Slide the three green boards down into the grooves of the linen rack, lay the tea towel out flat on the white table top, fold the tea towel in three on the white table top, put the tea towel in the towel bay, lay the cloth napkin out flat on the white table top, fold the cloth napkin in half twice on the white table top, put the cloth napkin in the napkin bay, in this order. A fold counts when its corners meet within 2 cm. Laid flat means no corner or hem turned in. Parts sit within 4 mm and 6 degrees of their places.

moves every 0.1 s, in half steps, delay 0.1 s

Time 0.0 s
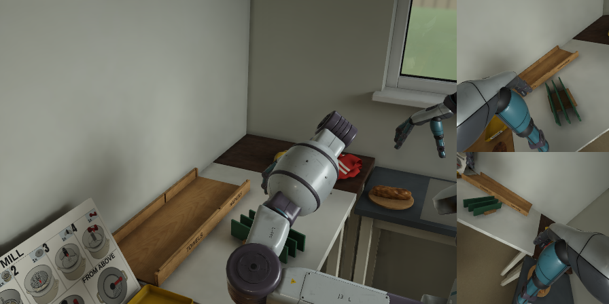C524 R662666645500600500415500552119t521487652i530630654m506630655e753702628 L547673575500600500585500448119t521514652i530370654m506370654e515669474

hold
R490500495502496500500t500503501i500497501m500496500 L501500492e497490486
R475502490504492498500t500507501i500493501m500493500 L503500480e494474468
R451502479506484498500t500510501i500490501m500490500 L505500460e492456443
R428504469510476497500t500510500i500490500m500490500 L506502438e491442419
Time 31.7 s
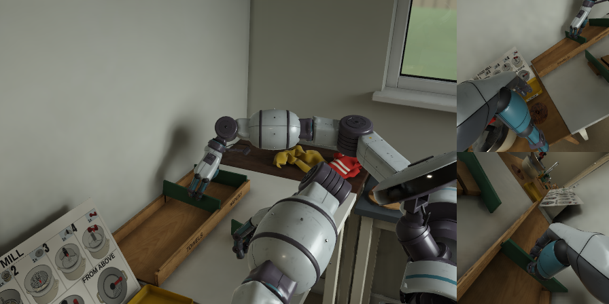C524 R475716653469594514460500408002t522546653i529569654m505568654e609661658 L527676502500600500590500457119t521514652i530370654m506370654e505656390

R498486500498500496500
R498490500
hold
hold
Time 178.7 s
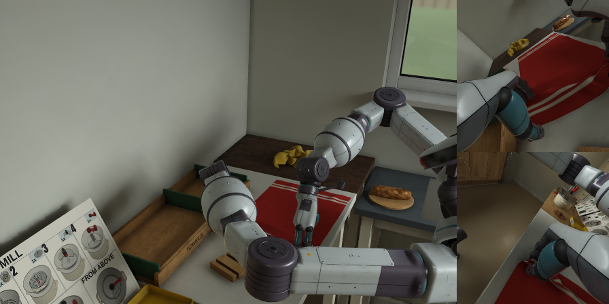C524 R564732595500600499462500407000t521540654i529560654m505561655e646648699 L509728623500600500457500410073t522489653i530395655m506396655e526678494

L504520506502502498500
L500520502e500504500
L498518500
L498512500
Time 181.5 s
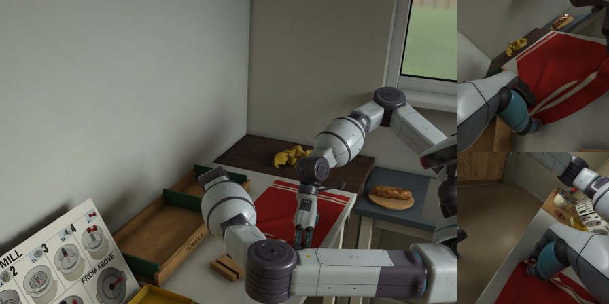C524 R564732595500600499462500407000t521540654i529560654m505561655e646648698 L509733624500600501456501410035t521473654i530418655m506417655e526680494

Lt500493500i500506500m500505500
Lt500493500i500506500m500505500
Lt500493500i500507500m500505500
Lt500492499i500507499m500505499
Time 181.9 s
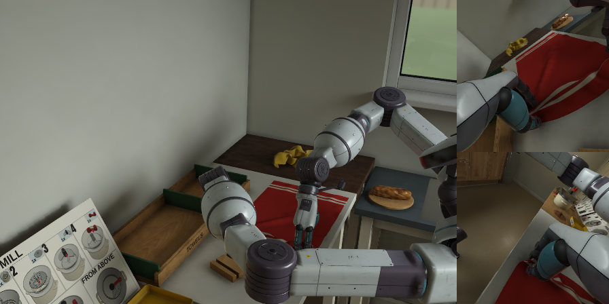C524 R564732595500600500463500407000t521540654i529560654m505561655e646648698 L509733624500600501456501410023t521467654i530424655m506423655e526680494

Lt500492499i500507499m500505500
Lt500493499i500506499m500505500
L500506500t500494500i500505500m500504500
Lt500495500i500505500m500505500
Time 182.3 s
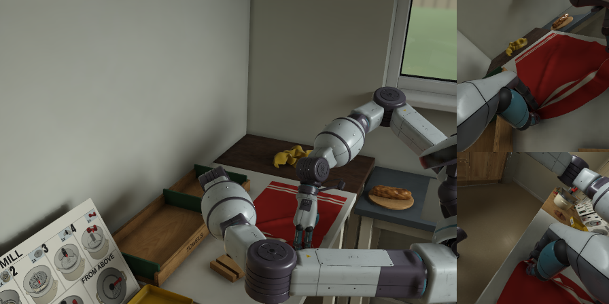C524 R564732595500600500463500407000t521540654i529560654m505561655e646648698 L509733624500600501456501410008t521459653i530432654m506429655e526680494

Lt500494500i500505500m500505500
Lt500493499i500505499m500505500
Lt500491499i500504499m500506500
Lt501493498i500505498m500502499
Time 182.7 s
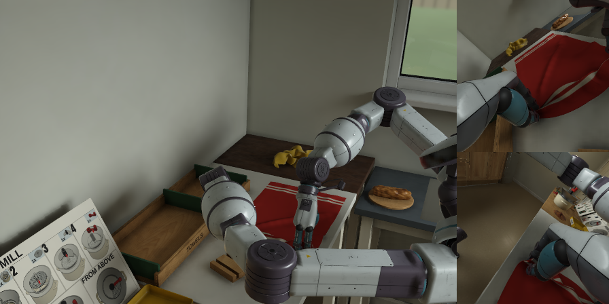C524 R564732595500600499463500407000t521540654i529560654m505561655e646648698 L509733624500600501456501410002t521457654i530435655m506434655e526680494

Lt501488497i499508497m500503498
Lt501483495i499511496m500505497
Lt501482495i499512496
R498506500 L496504500
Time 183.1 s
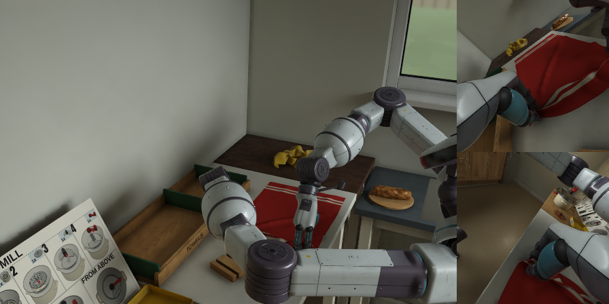C524 R564732595500600499463500407000t521540654i529560654m505561655e646648698 L510733624500600501456501410000t521456654i530436655m505435655e526680494

R496498498 L496498498
R494486494500500500500 L496486498
R494468494 L496472498502500500500
R498456498502500500500 L498460502504500498500
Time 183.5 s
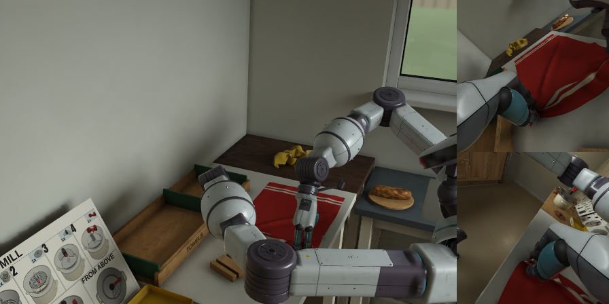C524 R563731595500600500463500407000t521540654i529560654m505561655e646647698 L509731624501600501456501410000t521456655i530437655m505435655e526679494

R505452508504502498500 L502458506e502482504
R509456517506502498500 L505460514502498498500
R512458523506502498500 L509462521502498498500
R516466527504502496500 L512468525504498498500
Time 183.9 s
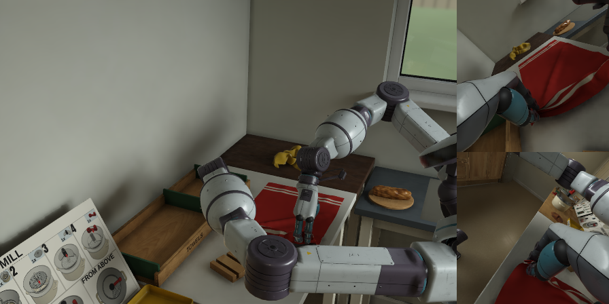C524 R563722596500600502462502408000t520540654i529560654m505561655e649642697 L509723625502600503457504410000t521456655i530437655m505435655e526677494

R516466531504502496500 L512470529
R518470533506502496500 L514472529504500498500
R518472535506502496500 L516474531506500496500e499490520
R520478537506502496500 L518478533506500496500
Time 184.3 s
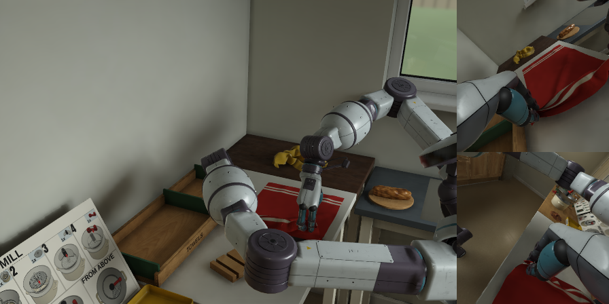C524 R567716602502600506461506408000t520540654i529560654m505561655e655639699 L512717630503600505457506410000t521456655i530437655m505435655e526675498

R519482541 L516484535506500498500m501506497
R517482541504500498500 L516484535506500498500
R518490537504500498500 L516490531
R514494527504502498500 L512494525502500498500
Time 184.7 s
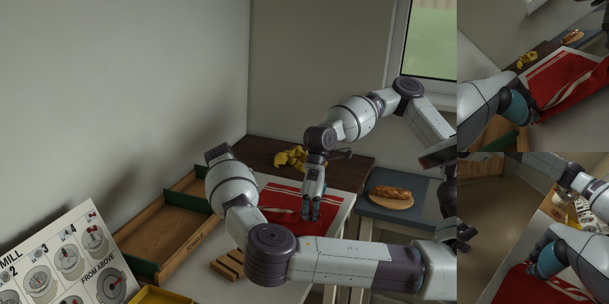C524 R571711610504600508460509409000t520540654i529560654m505561655e663639701 L515713637504599510457511410000t521456655i530437655m506435655e526674502

R509496521504502498500 L507496517502500498500
R505498512502500498500 L503500510
L502500504502500500500
hold
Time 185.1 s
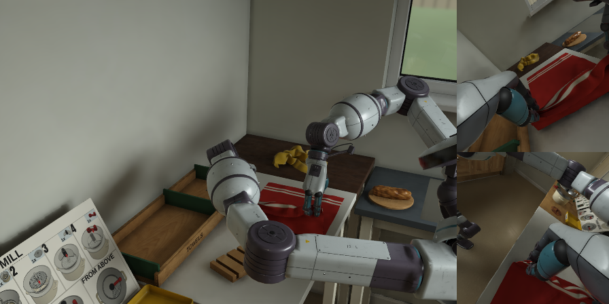C524 R573710615504599511459511409000t520540654i529560654m505561655e666639702 L517712641506599511458512410000t521456655i530437655m506435655e526675506

hold
hold
hold
L502498500
hold
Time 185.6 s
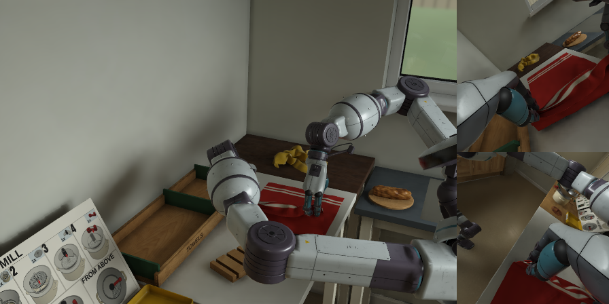C524 R573710615505599511460512409000t520540654i529560654m505561655e666639702 L517712642505599511458513410000t521456655i530437655m506435655e526675505

hold
hold
hold
hold
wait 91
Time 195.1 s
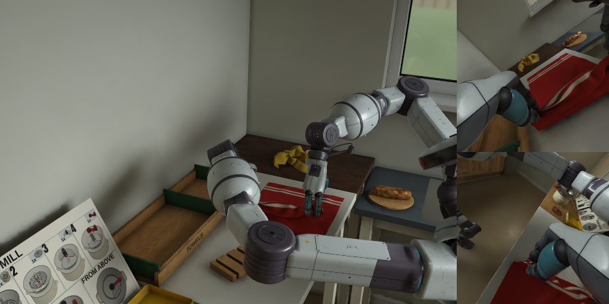C524 R573710615505599511460512409000t520540654i529560654m505561655e666639702 L517712642505599511458513410000t521456655i530437655m506435655e526675505

hold
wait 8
R503502508502500498500 L504502506
R507506517 L507504515502500498500e501498510
R512510527504502498500 L512510525504500498500
